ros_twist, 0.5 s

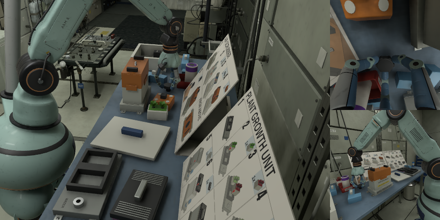R 463 -14 30, 0 0 -100, -16 99 0, 34, tips 0 -24 146, 22 12 146, -23 13 146. Base. Camera -132 -975 573, 45 74 -51, 87 -50 3

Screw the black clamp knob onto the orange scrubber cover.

twist: {linear: {x: 0.000, y: 0.000, z: 0.022}, angular: {x: 0.00, y: 0.00, z: 0.00}}
gripper: {position: 0.018}
thumb: {thumb_x: 0.000, thumb_y: 0.009, thumb_z: -0.002}
index: {index_x: -0.013, index_y: -0.006, index_z: -0.006}
middle: {middle_x: 0.011, middle_y: -0.007, middle_z: -0.006}
cmd_vel: {linear: {x: 0.000, y: 0.000}, angular: {z: 0.000}}
